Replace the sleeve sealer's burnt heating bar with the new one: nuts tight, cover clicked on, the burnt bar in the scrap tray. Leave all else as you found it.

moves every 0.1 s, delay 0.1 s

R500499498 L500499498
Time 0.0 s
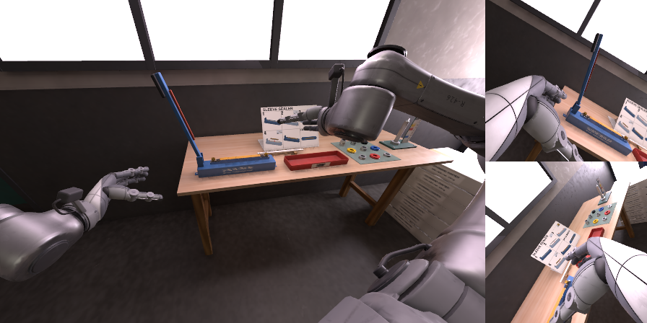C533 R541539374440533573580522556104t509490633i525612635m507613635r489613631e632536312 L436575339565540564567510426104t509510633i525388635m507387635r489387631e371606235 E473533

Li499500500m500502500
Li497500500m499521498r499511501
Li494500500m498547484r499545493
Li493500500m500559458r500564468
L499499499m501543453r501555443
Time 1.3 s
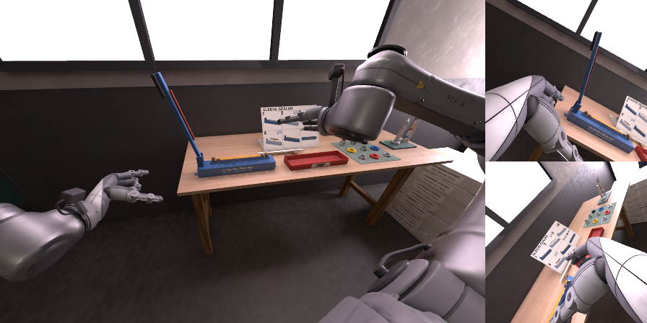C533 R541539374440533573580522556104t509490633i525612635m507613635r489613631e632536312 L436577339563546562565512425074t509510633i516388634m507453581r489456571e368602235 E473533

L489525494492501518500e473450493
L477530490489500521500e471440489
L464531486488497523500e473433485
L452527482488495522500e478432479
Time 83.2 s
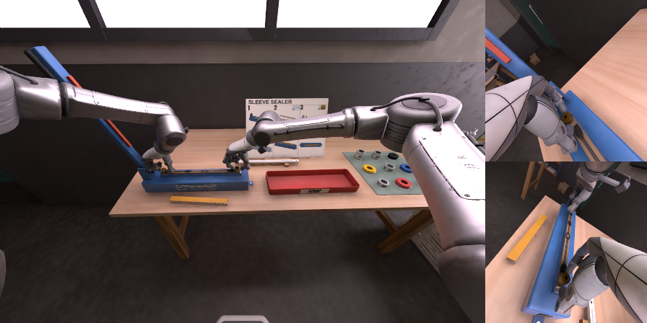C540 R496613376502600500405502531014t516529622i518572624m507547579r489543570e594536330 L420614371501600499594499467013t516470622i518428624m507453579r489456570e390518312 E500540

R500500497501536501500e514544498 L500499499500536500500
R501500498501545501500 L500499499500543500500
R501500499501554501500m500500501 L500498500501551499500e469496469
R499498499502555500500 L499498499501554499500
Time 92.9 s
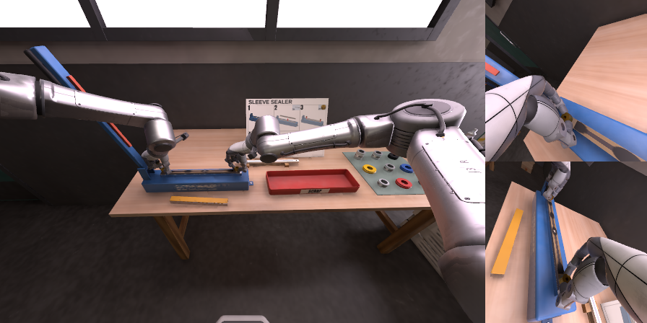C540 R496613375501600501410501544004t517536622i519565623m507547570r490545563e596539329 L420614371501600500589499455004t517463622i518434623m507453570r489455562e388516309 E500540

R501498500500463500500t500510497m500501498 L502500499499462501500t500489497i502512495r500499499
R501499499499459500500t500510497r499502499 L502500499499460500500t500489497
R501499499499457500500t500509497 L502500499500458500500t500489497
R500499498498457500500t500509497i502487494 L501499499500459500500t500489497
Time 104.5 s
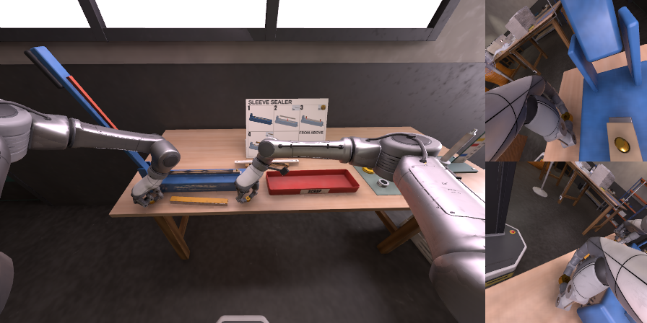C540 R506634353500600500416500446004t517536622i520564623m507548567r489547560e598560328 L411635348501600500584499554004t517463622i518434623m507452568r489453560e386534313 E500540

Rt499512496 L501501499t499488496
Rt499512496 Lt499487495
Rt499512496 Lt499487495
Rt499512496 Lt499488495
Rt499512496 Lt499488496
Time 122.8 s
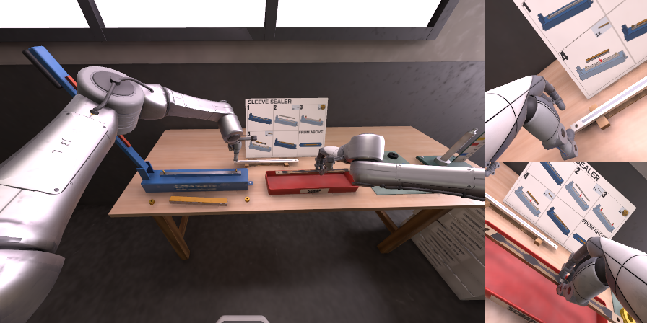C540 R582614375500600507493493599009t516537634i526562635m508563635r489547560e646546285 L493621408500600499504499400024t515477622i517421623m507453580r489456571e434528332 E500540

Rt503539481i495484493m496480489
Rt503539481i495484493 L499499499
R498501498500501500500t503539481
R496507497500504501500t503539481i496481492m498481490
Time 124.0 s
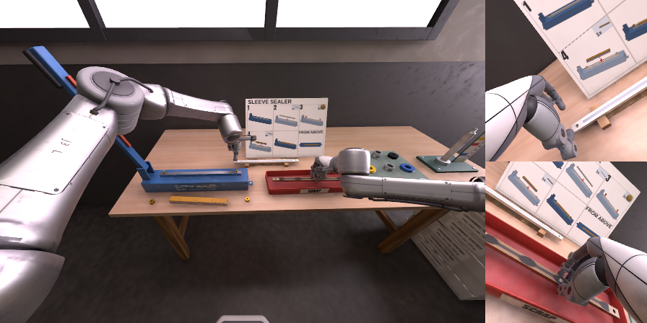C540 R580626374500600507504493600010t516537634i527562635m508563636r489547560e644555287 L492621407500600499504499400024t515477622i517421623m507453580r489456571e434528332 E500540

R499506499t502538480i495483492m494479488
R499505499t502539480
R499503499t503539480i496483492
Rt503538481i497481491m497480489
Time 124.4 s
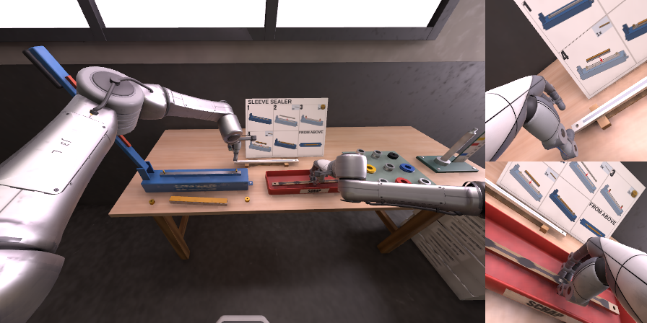C540 R580630374500600507504493600010t516537634i525563635m507563635r489547560e644558288 L492621407500600499504499400024t515477622i517421623m507453580r489456571e434528332 E500540

Rt502538481i497480491m498481490
Rt502538481i496481492m498480490
Rt502538481
Rt502538481i497480491m505485492
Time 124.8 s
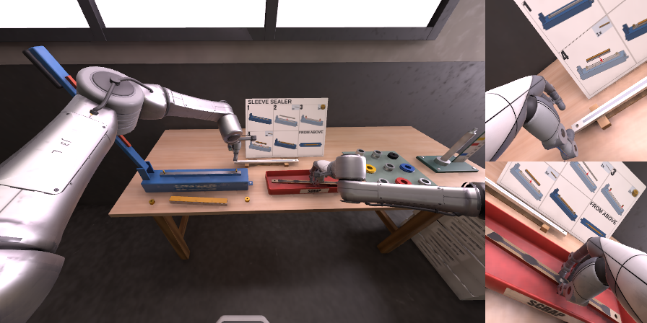C540 R580630374500600507504493600009t516537634i525563635m500561635r489547560e644558288 L492621407500600499504499400024t515477622i517421623m507453580r489456571e434528332 E500540

Rt502538481i497479491
R498499499t502538481m505484492
Rt501538481i496480491m502482490
R498498499t501538481i495482492m501481490
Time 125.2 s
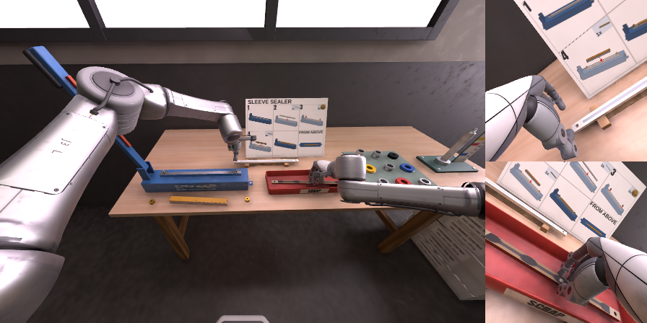C540 R580630374500600507504493600010t516537634i528562635m506564636r489547560e644558288 L492621407500600499504499400024t515477622i517421623m507453580r489456571e434528332 E500540

Rt501538481m500480489
Rt501538481m502481490
R499499499t500533485i496484493m497483491
Rt500514495i498494498m497491496
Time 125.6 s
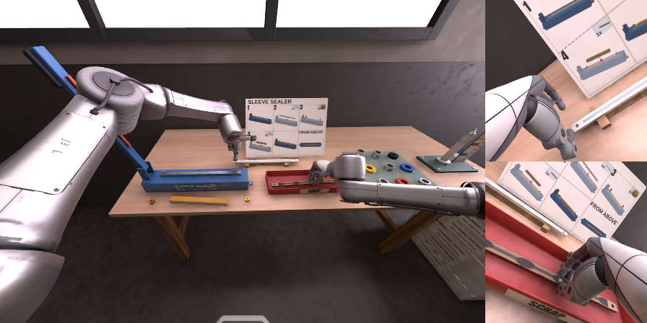C540 R579630374500600507504493600009t516537634i527562635m511564635r489547560e644558288 L492621407500600499504499400024t515477622i517421623m507453580r489456571e434528332 E500540

Rt500499500i500501500m499500500
Rm500501500
Ri500501500
Rt500501500i500501500m499501500
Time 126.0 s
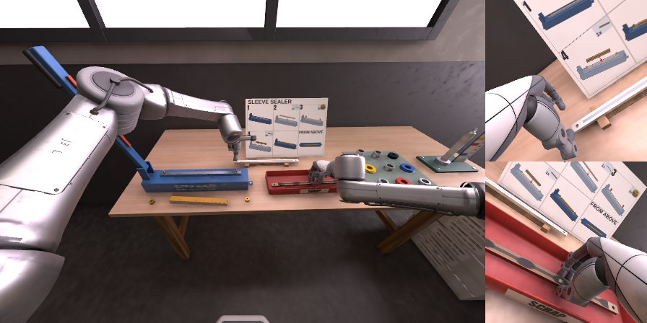C540 R579630374500600507504493600014t516534634i527564635m509565636r489547560e644558288 L492621407500600499504499400024t515477622i517421623m507453580r489456571e434528332 E500540

Rt500499500i500502500m500502500
Rt499496499i500506500m499505499r500499502
Rt499493499i499508500m499507499r500499505
Rt499495500m499505500r500499505
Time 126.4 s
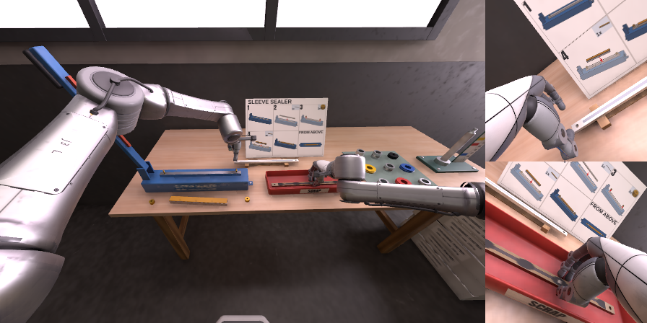C540 R579630374500600507504493600019t516532634i527567635m508569635r489547561e644558288 L492621408500600499504499400024t515477622i517421623m507453580r489456571e434528332 E500540

Ri499503500r500499506
Rt500500501i499501500r500499505
Rr500499505
Rr500498504
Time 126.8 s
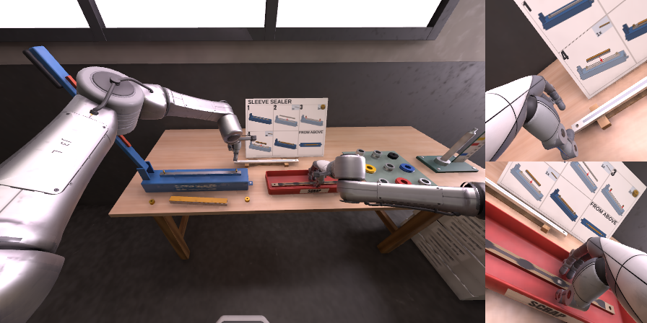C540 R579630374500600507504493600028t515528634i526572635m507573636r489545568e644558288 L492621408500600499504499400024t515477622i517421623m507453580r489456571e434529332 E500540

R499497499
R499492499
R499486499
R499478499e499485503
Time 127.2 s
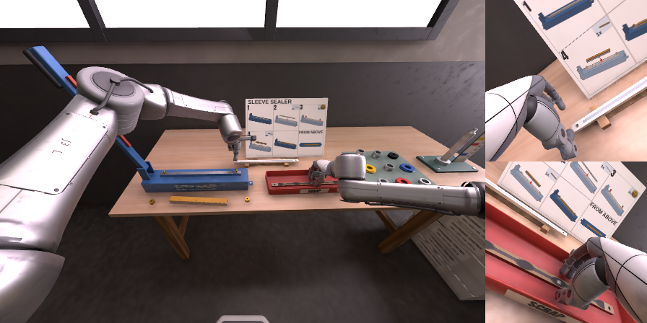C540 R579628374500600507504493600028t515529634i526572635m507573636r489543571e644557288 L492621407500600499504499400024t515477622i517421623m507453580r489456571e434528332 E500540

R499471499
R498470502501499500500
R497475507502499500500
R494481518505498500500
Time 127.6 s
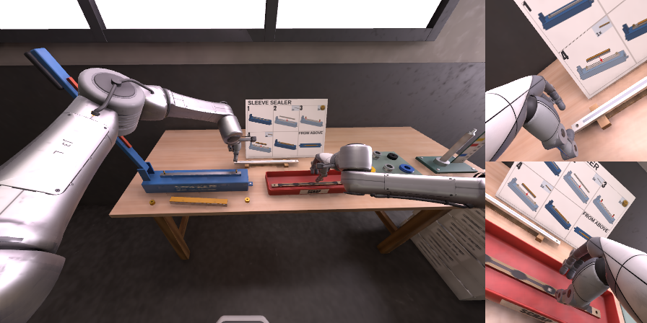C540 R579618375500600508503492600028t515529634i526572635m507573636r489543571e644551288 L492622408500600499504499400024t515477622i517421623m507453580r489456571e434529332 E500540

R490486528508496499500
R488493535508496499500
R488499537505496500500
R488504535501497500500e481507527
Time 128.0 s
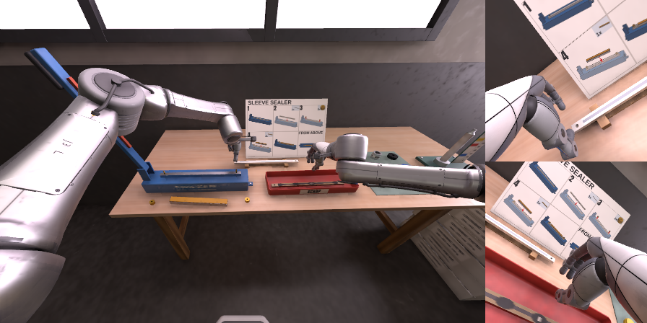C540 R575614388500599517498483599028t515529634i526572635m507573636r489543571e639554295 L492622408500600499504500400024t515477622i517421623m507453580r489456571e434529332 E500540

R489507532497499500500
R490510531493500499500
R490511531490500499500
R491510526491500500500
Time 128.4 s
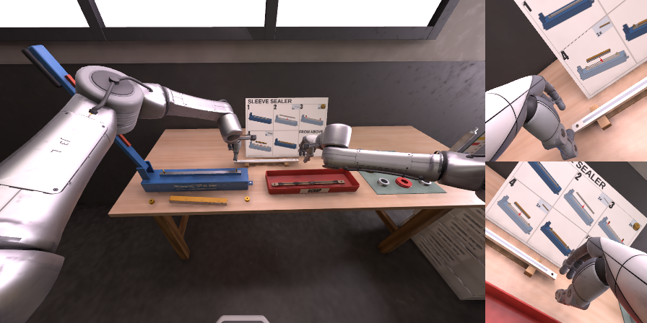C540 R571617402500600509496491599028t515529634i526572635m507573636r489543571e629553308 L492620407500600500504500400024t515477622i517421623m507453580r489456571e434528332 E500540

R493508520493500500500
R496504511496500499500
hold
hold
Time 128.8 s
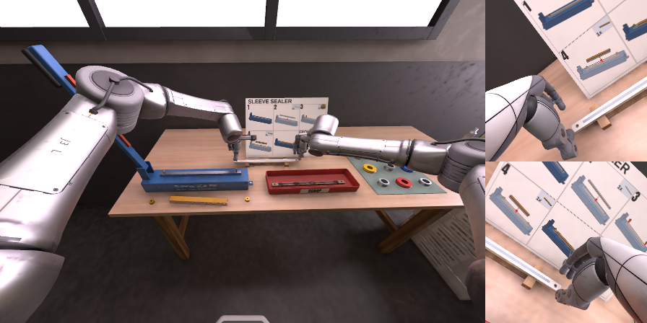C540 R569620409500600500496500600028t515529634i526572635m507573636r489543571e623553313 L493621407500600499504499400024t515477622i517421623m507453580r489456571e434528331 E500540

hold
R499500499500500500500
Rt500498500i500504501m500497498
Rt498487502i498516503m499485488
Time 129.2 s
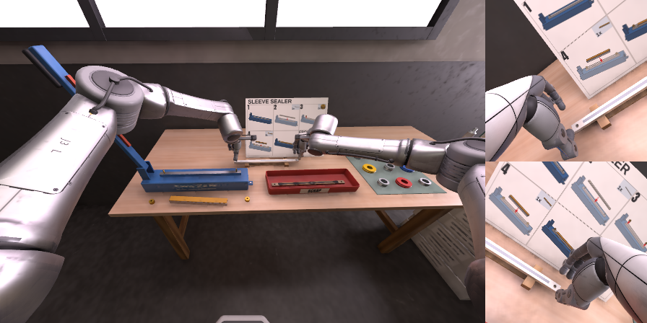C540 R569620409500600500496500600028t515529634i526572635m507573636r489543571e623553313 L493621407500600500504500400024t515477622i517421623m507453580r489456571e434528332 E500540

Rt496473502i497530502m499476470
Rt494466499i493532499m499477458
Rt496473497i494524496m501491461
Ri494511496m501498478
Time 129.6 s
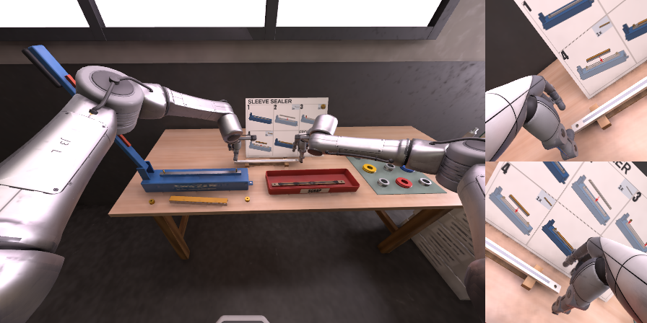C540 R569620409500600500496500600060t510499636i521605637m506546599r489543571e623554313 L493621407500600499504499400024t515477622i517421623m507453580r489456571e434528332 E500540

Rm501499490
Ri498502499m500500495
hold
hold
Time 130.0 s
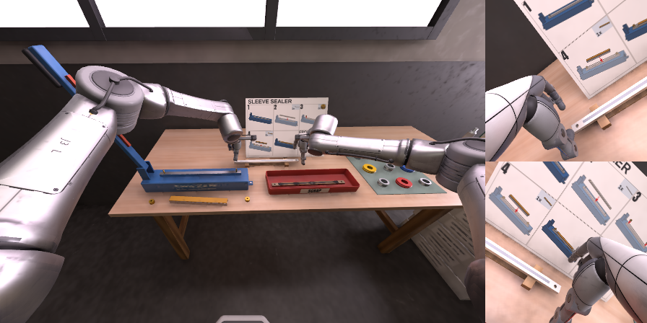C540 R569620409500600500496500600072t509490633i517612634m507546583r489543571e623554313 L493621407500600499504499400024t515477622i517421623m507453580r489456571e434528331 E500540

Rm500500499
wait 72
R499501499t501504501i500494502 L499502498t500499500i500501500
R499504499t501507501i500491501 L498505498t501496500i501504500
R499506499t502510501i500488501 L498506498t501495500i501505500
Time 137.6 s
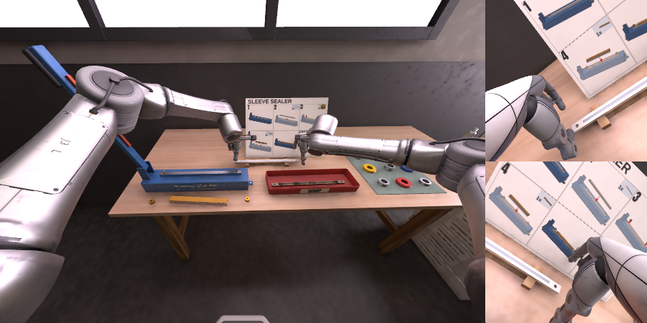C540 R569620410500600500496500600070t509492633i516610635m507547580r489543571e622554313 L493622407500600499504499400024t515477622i517422623m507453580r489456571e434529332 E500540

R499506500t502511500i500489500 L498506499
R500505500t502510500i500490498 L499506499t500494499i500506498m500500499r500500499
R500505499t502510497i500490495 L498506498t500500501i500501500m500501500r499500500
R500505499t502510493i500490491 L498505498t500495499i500506499r500500499
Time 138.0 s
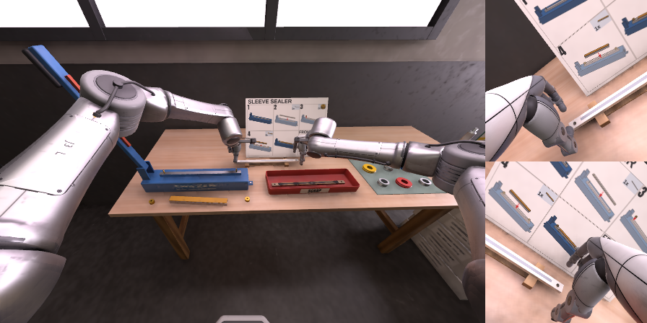C540 R569623410500600500496500600052t511504634i516596635m507547580r489543571e622556313 L492624407500600499504499400016t516472622i518427623m507453580r489456571e434530332 E500540

R499506499t503510491i500490490 L499506499t500501500i500498501m500500501r500500501
R499506499t502510491i500490493 L499506499t500501500
R499505499t502510494i501490496 L499506499
R499505499t502509497i501491499 L499505499
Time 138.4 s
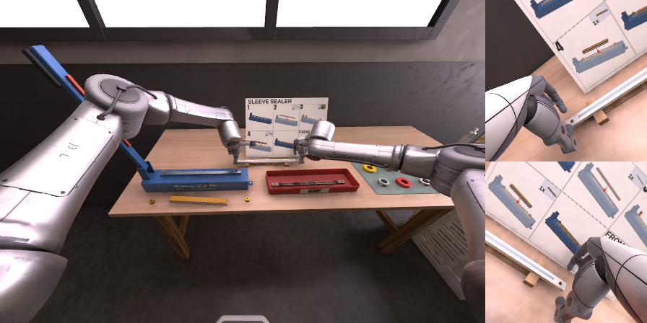C540 R569627410500600500496500600030t514518624i516581624m507547580r489543571e622558313 L492628407500600499504499400015t516471622i518427623m507453580r489457572e434532332 E500540

R499505499i501495500e495502504 L499505498
R499505499t500504500i500497500 L499506498
R499505499t500503500 L500506498
R499506498t499495501i501496499 L499506498
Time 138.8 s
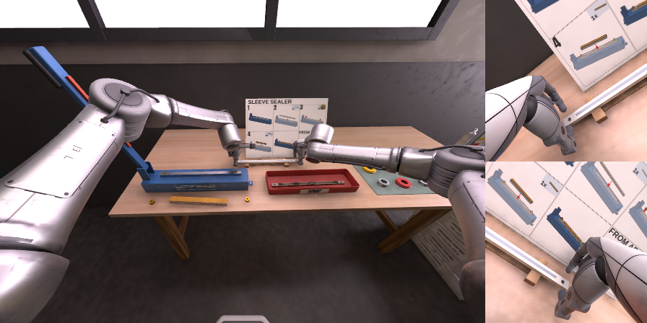C540 R569629410500600500496500600019t515525622i518574624m507547580r489543571e621559314 L492631407500600499504499400016t516472622i518426623m507453580r489456572e435534333 E500540

R499505499t500507498i502488496m500500498r500500498 L499505499
Rt500501500i500499500m500501500r501500500
Rt501512497i501494498m500500499r500500499
Rt500500501i499507502m500500501r500500501
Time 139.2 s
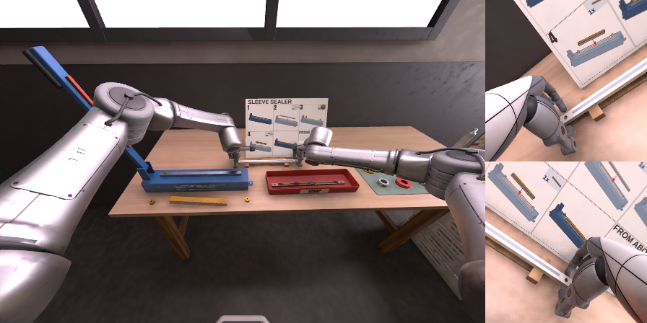C540 R569632410500600500496500600013t516528622i518568622m507547579r489543571e621560314 L492633407500600499504499400016t516472622i518426623m507453580r489456572e436536333 E500540

Rm500500501
Rt499496501
hold
R499499498t501504500i500496501 Lt501497500i500503500
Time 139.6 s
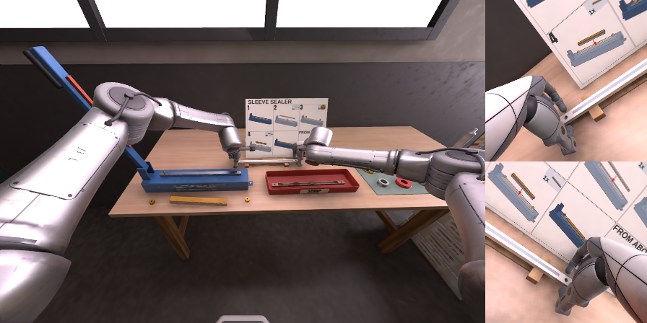C540 R569632410500600500496500600015t516529622i518573623m507547580r489543571e621560314 L492633407500600499504499400016t516472622i518426623m507453580r489456572e436536333 E500540

R500499497t501505500 Lt501495500i500504500
Ri500495500 L499499498i500504500
Rt501505500i501494500 Lt501496500i501504500
Rt501505500i501494500 Lt501496500i501504500
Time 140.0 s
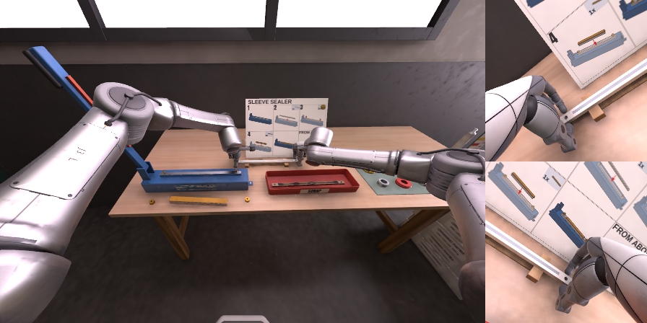C540 R569632410500600500496500600009t517533622i518569624m507547580r489543571e621560313 L492633407500600499504499400010t517467622i518430623m507453580r489456572e435536333 E500540

Rt501505500i501495500 Lt501496500i501504500
Rt500501500 Lt501496500i500504500
Rt501507497i501492496m500500499r500500499 Lt501496500i500504500
Rt501515494i502485492m500500496r500500497 Lt500497499i500503499r500500499
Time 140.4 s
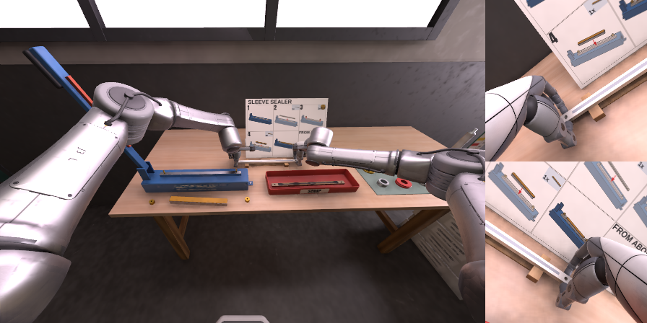C540 R569632410500600500496500600004t517536622i519565624m507547580r489543571e621560314 L492633407500600499504499400004t517464622i519434624m507453580r489456572e435536333 E500540

Rt502521491i504479488 Lt501489496i502510495m500500497r500500497
Rt502520492i504481489m500500497r500500497 Lt501482492i503517490
R499497498t502520492i504481489m500500497r500500497 L499497498t502480491i504519489m500500496r500500497
R499493498t502520492m500500497r500500497 L499493498t502480492i504519490m500500497r500500497
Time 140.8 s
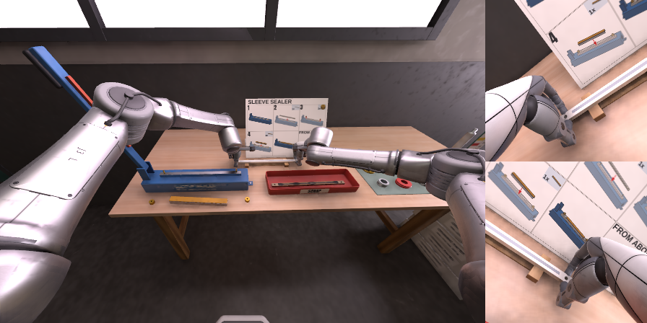C540 R569632409500600500496500600001t518538621i519564623m507547576r489543567e621560313 L492633407500600499504499400001t518462621i519436622m507453577r489456569e435535333 E500540

R498489498t502520492m500500497r500500497 L498489498t502481493m500500497r500500497
R496485497t502520492m500500497r500501497 L497486497t502481493m500500497r500500497
R493480496t502520492m500500497r500501497 L494480496t501481493m500500497r500499497
R490471495t502519492m500500497r500501497 L491472495t501481493m500500497r500499497
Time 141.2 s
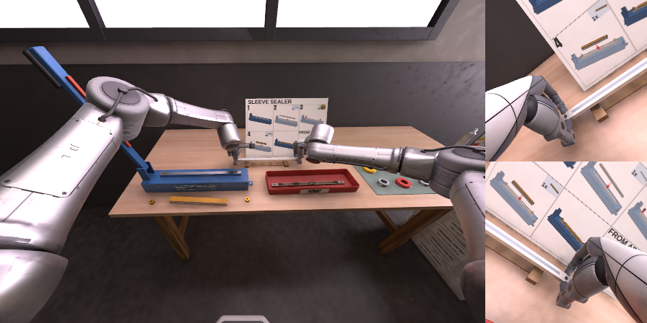C540 R568626409500600500496500600001t518538621i519564623m507547572r489544563e622557313 L491627406500600500504500400001t518461621i519435623m507453573r489456565e433531332 E500540

R487465494t501519492i504480489m500500497 L488466493t501481492m500500497r500499497
R486463493t501519492m500501497r500501498e496480505 L486464492t501481492m500500497r500499497
R483465492t501519493e495480505 L484466492t501481492m500500497
R481470490t502519493r500502499 L482470491t501481493m500499497r500499498
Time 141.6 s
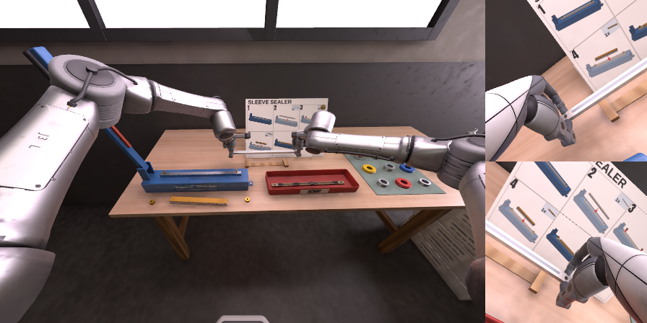C540 R563614407500600500496500600002t518538621i519564623m507548568r489545561e622552313 L486615404500600500504500400001t518461621i519435623m507453570r489455562e427524330 E500540

R476477488t502519493 L477477488t501481493r500499499
R469483486500500500500t502520492 L470483485t501481493
R462489483501500500500t502520492 L463490482500500500500t501481492e469488486
R457495480t502520492 L457495480t501481492e467489484
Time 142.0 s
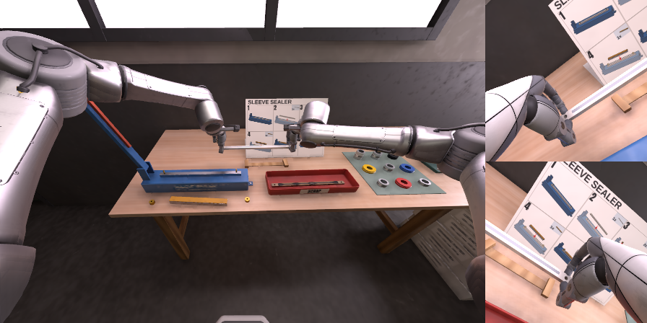C540 R550604401500600501496499600002t518538621i519564623m507548568r489547560e619547316 L473606398500600500504501400001t518461622i519435623m507452568r489454560e413514322 E500540

R455499478501499500500t502520492 L455499478501500500500t501481492
R454500478t502520492 L455501478t501481492
R455500478501500500500t502520492e477503516 L456501478t501481492
R456500479t502519492 L456501478500500500500t501481492
